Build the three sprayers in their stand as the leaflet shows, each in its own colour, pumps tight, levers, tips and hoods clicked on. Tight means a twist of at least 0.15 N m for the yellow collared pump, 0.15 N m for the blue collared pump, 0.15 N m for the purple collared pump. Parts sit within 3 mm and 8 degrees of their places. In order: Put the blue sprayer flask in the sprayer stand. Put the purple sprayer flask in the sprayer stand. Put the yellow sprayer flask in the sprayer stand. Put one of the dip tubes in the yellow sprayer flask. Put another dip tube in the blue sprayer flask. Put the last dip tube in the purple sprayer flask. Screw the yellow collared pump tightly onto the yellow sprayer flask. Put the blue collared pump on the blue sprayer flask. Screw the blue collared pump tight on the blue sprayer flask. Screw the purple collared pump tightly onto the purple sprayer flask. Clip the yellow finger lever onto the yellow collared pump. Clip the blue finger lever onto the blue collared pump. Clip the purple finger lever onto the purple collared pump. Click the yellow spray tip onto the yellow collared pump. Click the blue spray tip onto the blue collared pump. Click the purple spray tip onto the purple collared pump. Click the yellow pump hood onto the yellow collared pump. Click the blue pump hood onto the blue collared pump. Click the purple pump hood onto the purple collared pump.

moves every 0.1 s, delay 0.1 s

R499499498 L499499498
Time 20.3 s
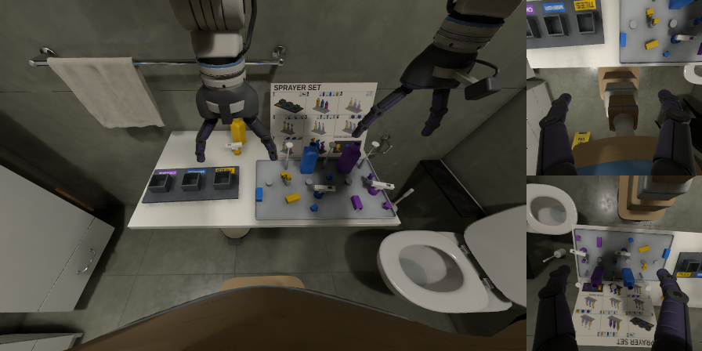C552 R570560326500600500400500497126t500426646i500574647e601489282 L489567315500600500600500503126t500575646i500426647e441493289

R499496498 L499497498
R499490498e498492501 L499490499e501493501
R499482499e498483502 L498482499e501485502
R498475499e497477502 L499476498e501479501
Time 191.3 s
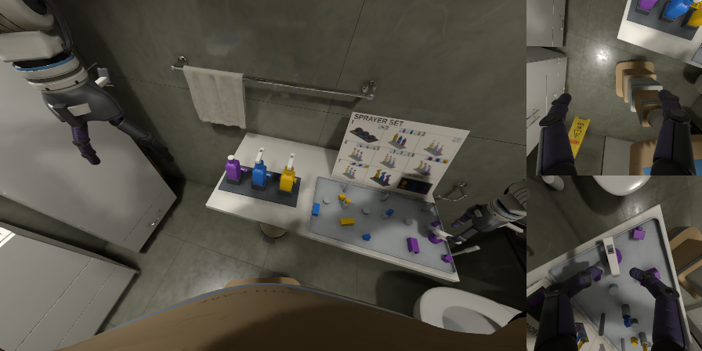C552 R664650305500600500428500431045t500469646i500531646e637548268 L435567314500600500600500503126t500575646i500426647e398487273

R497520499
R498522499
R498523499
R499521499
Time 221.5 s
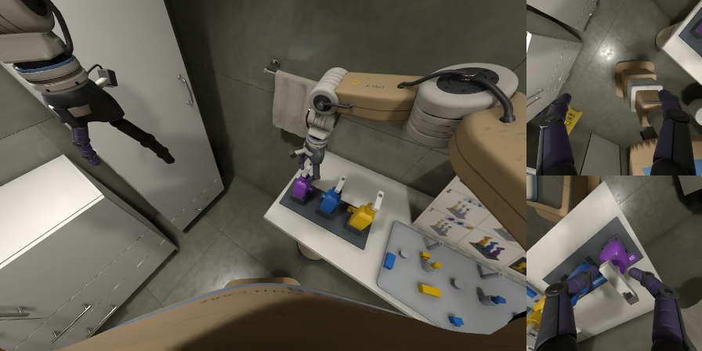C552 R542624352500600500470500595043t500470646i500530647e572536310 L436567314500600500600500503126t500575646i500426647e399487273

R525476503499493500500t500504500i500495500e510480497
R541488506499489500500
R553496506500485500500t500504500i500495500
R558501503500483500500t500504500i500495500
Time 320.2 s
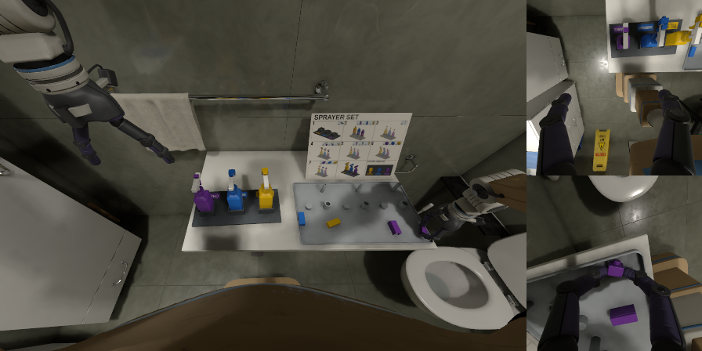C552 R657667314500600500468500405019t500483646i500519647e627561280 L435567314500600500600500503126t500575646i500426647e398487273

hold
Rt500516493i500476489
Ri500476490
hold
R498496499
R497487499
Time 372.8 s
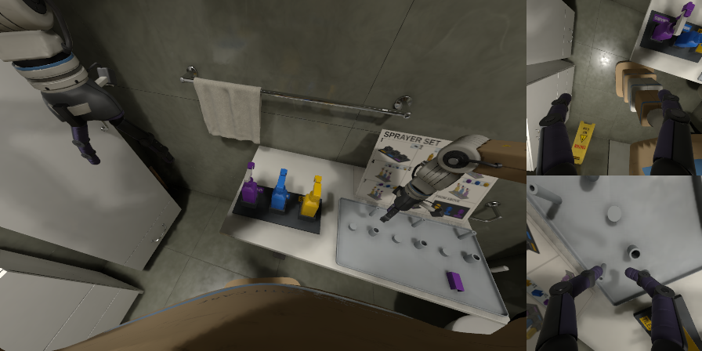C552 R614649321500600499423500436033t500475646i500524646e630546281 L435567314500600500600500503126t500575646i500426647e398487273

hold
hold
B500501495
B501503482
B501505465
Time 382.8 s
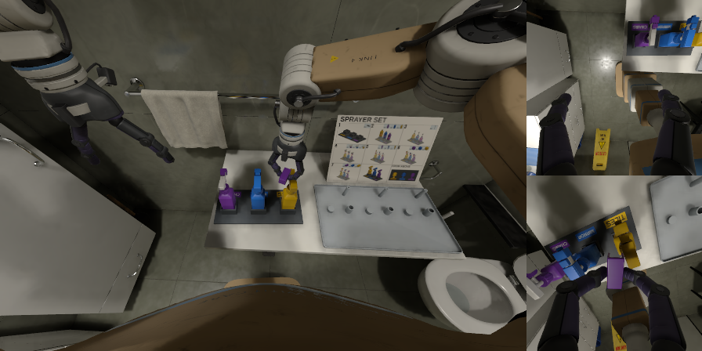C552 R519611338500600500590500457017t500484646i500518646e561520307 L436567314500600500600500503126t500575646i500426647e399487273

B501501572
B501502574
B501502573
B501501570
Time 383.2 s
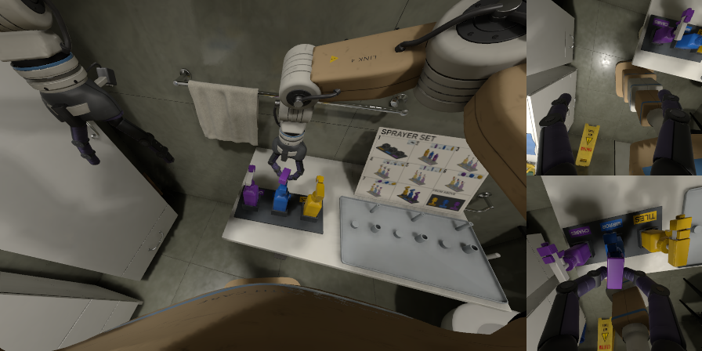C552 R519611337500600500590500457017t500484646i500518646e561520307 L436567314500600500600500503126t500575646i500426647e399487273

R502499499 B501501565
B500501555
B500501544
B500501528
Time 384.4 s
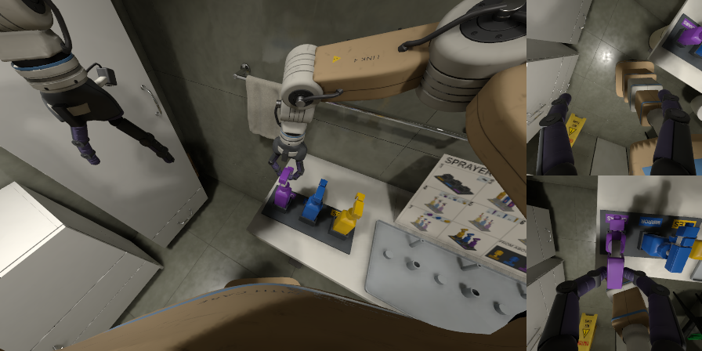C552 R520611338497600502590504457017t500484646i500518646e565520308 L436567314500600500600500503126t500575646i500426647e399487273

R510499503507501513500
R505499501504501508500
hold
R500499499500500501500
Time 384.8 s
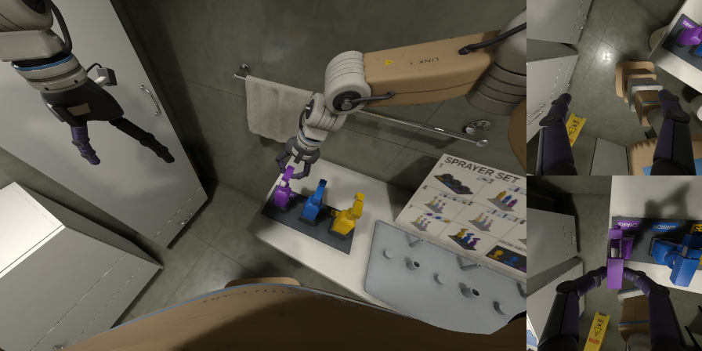C552 R522611340480597512587523457017t500484646i500518646e581522308 L435567314500600500600500503126t500575646i500426647e398487273

R500499498
hold
hold
R501505499500498500500
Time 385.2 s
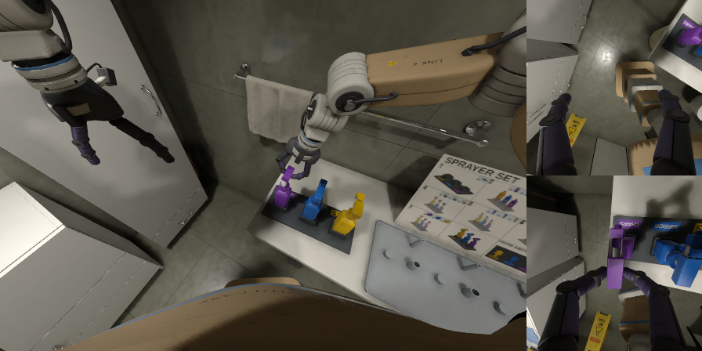C552 R523612340479597512587524457017t500484646i500518646e583522308 L436567314500600500600500503126t500575646i500426647e399487273

R501510499
R500512499500498500500
R500510499
R501506498
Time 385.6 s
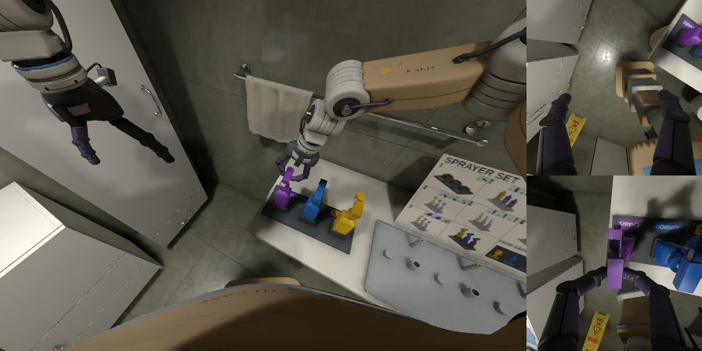C552 R523615340479597511588524459017t500484646i500518646e582525309 L436567314500600500600500503126t500575646i500426647e399487273

R501503498500500500500
R499501499
R497500500
R497499501
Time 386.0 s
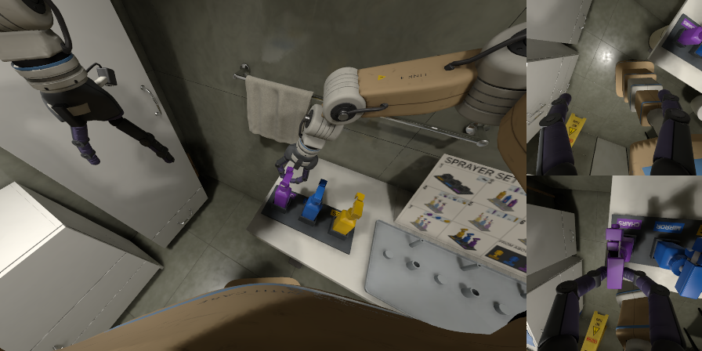C552 R522618340479597511588524460017t500484646i500518646e581526309 L436567314500600500600500503126t500575646i500426647e399487273

R497499501500500499500
R497500500497500494500
R497501500495500488500
R497502501494500485500
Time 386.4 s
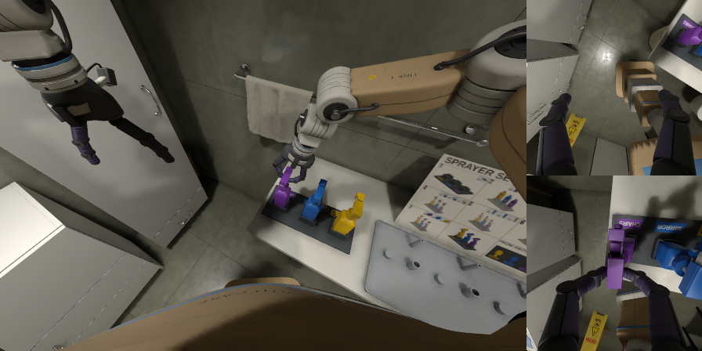C552 R521618340482598509589520459017t500484646i500518646e576526309 L436567314500600500600500503126t500575646i500426647e398487273

R497503500494500485500
R500502499496500491500
R502501498499500497500
R504501498
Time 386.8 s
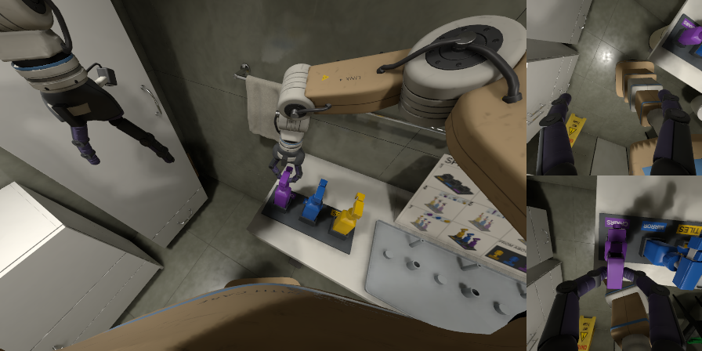C552 R521620341500600500591500459017t500484646i500518646e560527308 L436567314500600500600500503126t500575646i500426647e399487273

hold
R501499499
hold
hold
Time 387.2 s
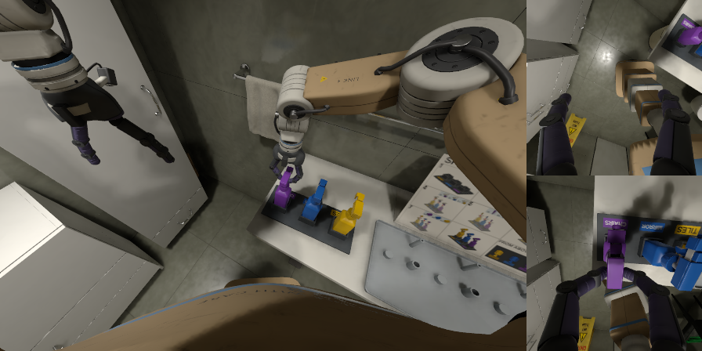C552 R521620341501600500591499459017t500484646i500518646e559527308 L436567314500600500600500503126t500575646i500426647e399487273

R502500499
R503503500501500501500
R503506500
R502508499
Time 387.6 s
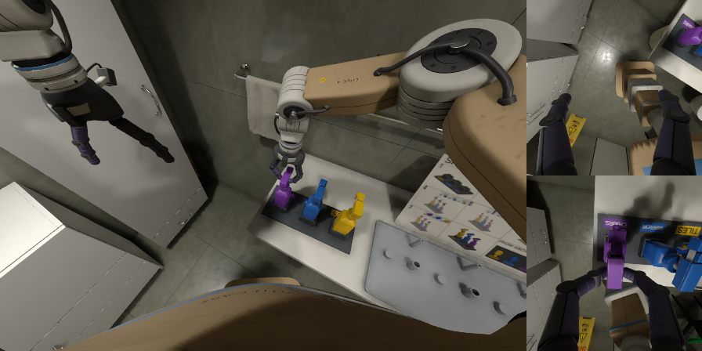C552 R521621341501600501591500459017t500484646i500518646e560528309 L436567314500600500600500503126t500575646i500426647e399487273

R501506499
hold
R502501499
R501497498
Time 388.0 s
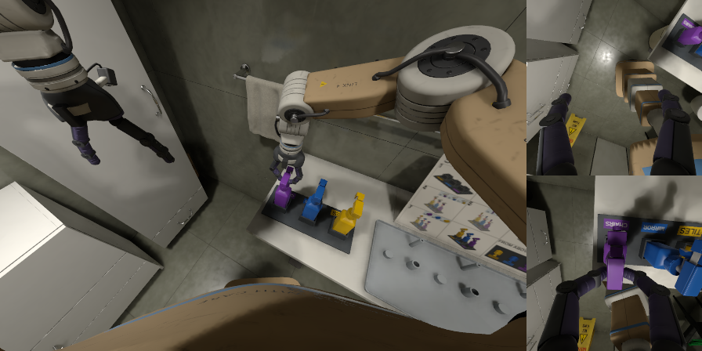C552 R521623342500600501591500458017t500484645i500518646e560529309 L436567314500600500600500503126t500575646i500426647e399487274

R501493498
R501490498
R501490498
hold
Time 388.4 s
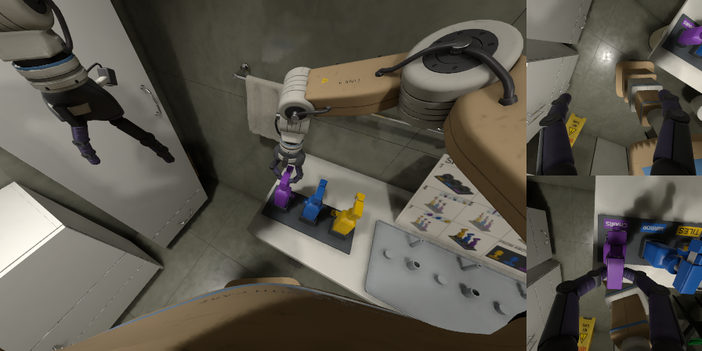C552 R521621341500600501591500459017t500484645i500518646e560527308 L436567314500600500600500503126t500575646i500426647e399487273

hold
hold
R501502498500502500500
R501505497500504500500t500519492i500470485
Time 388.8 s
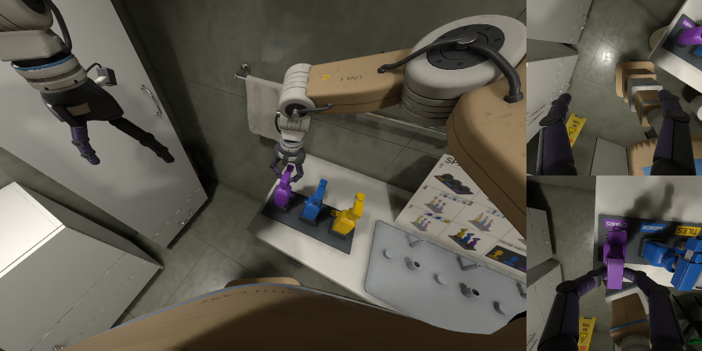C552 R521619341500600501591500459017t500484645i500518646e560527309 L436567314500600500600500503126t500575646i500426647e399487273

R501505497500504500500t500520491i500469484
R501503498t500515494i500476489
R501501499t500505498i500491497
Rt500499500i500501500
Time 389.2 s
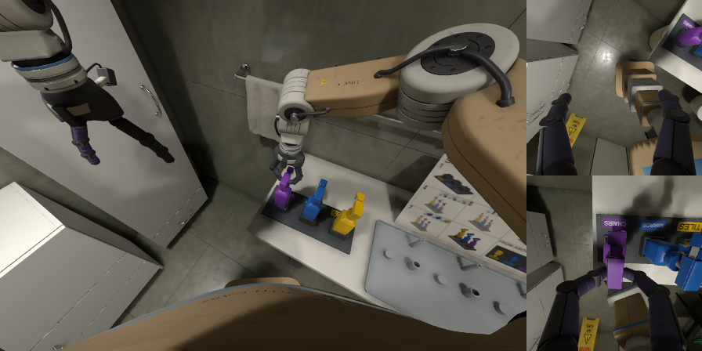C552 R521622341500600501589500454017t500484646i500517646e560528309 L436567314500600500600500503126t500575646i500426647e399487273

Rt500497500i500503500
R501499498t500496500i500505500
hold
Rt500497500i500502500
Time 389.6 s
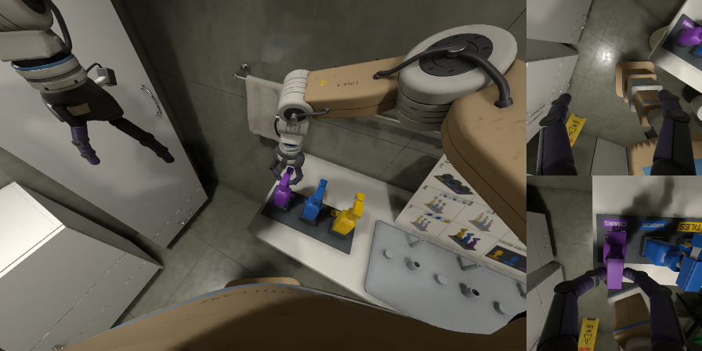C552 R521622341500600501589500454023t500481646i500521646e560529309 L436567314500600500600500503126t500575646i500426647e399487273

Rt500497500
R502497499
R502487499i500501500
R501476497
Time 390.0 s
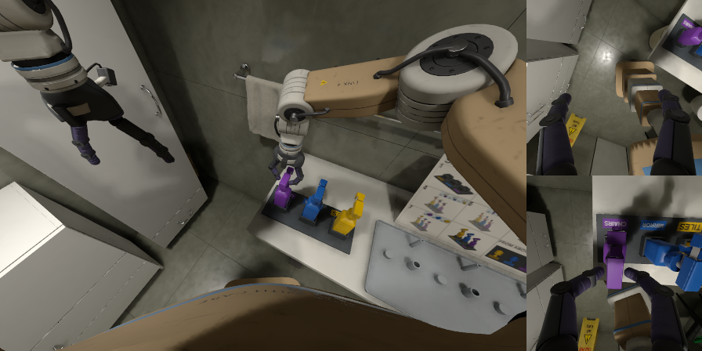C552 R521621341500600501589500455029t500477646i500523646e560528309 L436567314500600500600500503126t500575646i500426647e399487273

R501469492499500500500
R502467485t500493500i500506500
R502470471t500481500i500518500
R503475458t500482500i500518500
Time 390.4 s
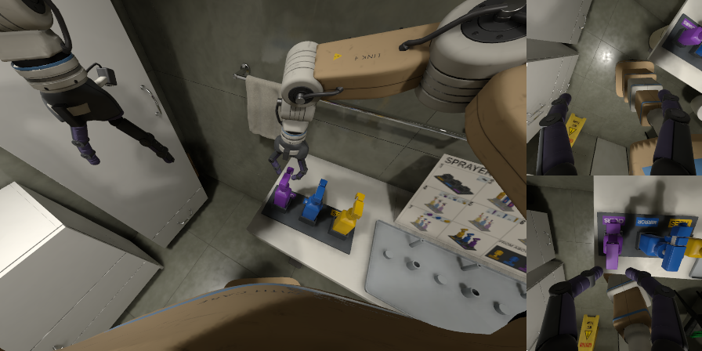C552 R521609337500600501589500454037t500472646i500526646e562521308 L436567314500600500600500503126t500575646i500426647e399487273

R503478453t500488500i500514500e516478494
R503479454e511475491
R502483462
R502488473
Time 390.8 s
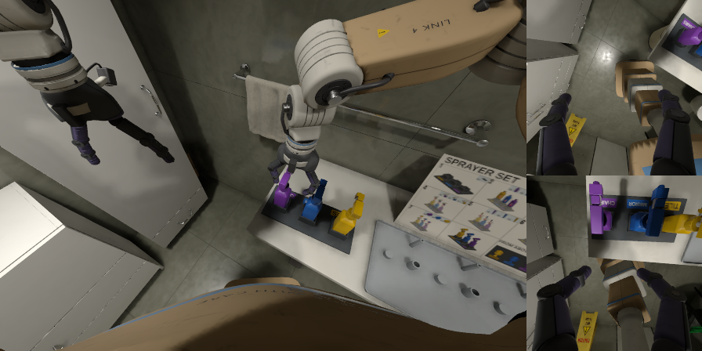C552 R522600319500600501589500455069t500457646i500542646e570511305 L436567314500600500600500503126t500575646i500426647e399487273

R501493485
hold
hold
hold
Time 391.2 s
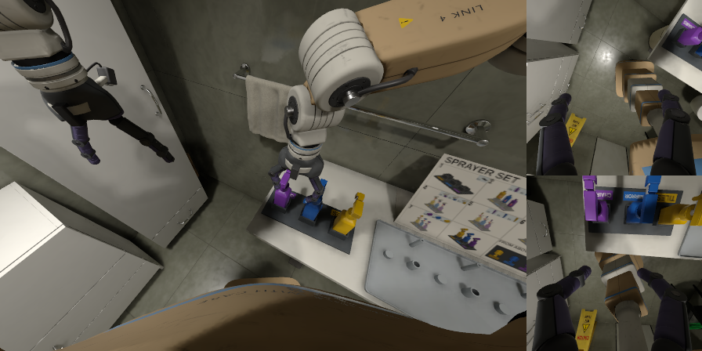C552 R522597314500600500589500454069t500457646i500543646e571508304 L436567314500600500600500503126t500575646i500426647e399487273

hold
hold
hold
hold
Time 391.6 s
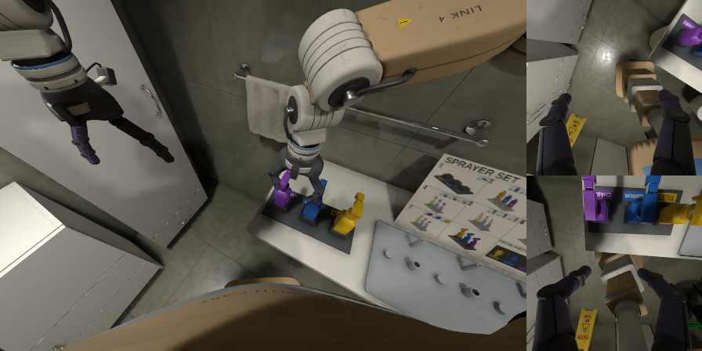C552 R522598313500600500589500454069t500457646i500543646e571508304 L436567314500600500600500503126t500575646i500426647e399487273

hold
hold
R501499498
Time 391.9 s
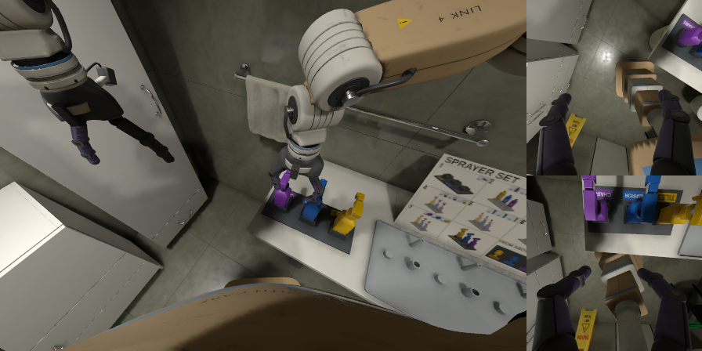C552 R522598313500600500589500454069t500457646i500543646e571508304 L436567314500600500600500503126t500575646i500426647e399487273

done
